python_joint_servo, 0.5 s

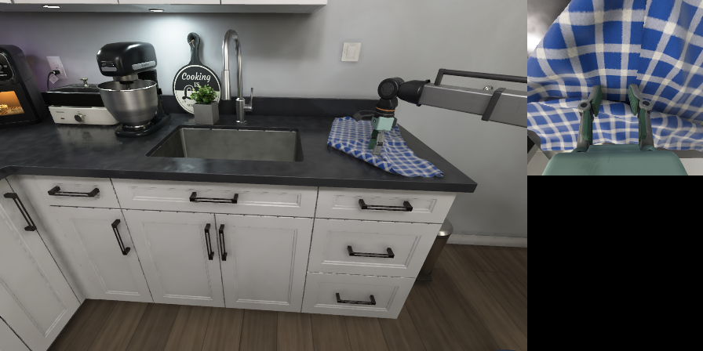R joints -47 91 152 152 1 -89 -43, 574 562 930, 0 4 -100, 100 0 0, 45. Torso joints 657. Base. Camera -341 946 1314, 87 5 -50, 6 -100 1
arm.servo_j([-0.813, 1.584, 0.152, 0.152, 0.025, -1.560, -0.758])
arm.gripper.move(0.045)
torso.move(0.657)
base.move(0.000, 0.000, 0.000)

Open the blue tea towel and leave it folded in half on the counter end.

arm.servo_j([-0.814, 1.580, 0.152, 0.152, 0.024, -1.556, -0.757])
arm.gripper.move(0.035)
